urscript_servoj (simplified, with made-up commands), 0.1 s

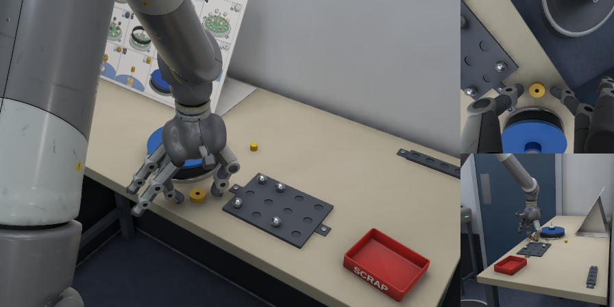R joints -21 34 0 109 -11 43 -131, 543 184 23, 0 0 -100, -78 63 0, 51, tips 0 -39 176, 30 117 164, 0 36 178, -30 118 163. Torso joints 755. Camera -36 -309 701, 64 46 -61, 58 -81 0
servoj([-0.3664, 0.5906, -0.0026, 1.9052, -0.1904, 0.7499, -2.2935])
rq_move(169)
set_thumb([0.000, -0.039, 0.176])
set_index([0.030, 0.117, 0.164])
set_middle([0.000, 0.036, 0.178])
set_ring([-0.030, 0.118, 0.163])
set_torso([0.755])

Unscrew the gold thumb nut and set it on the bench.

servoj([-0.3660, 0.5827, -0.0018, 1.9036, -0.1939, 0.7611, -2.2961])
rq_move(172)
set_thumb([0.000, -0.036, 0.175])
set_index([0.030, 0.123, 0.158])
set_middle([0.000, 0.031, 0.176])
set_ring([-0.030, 0.123, 0.158])
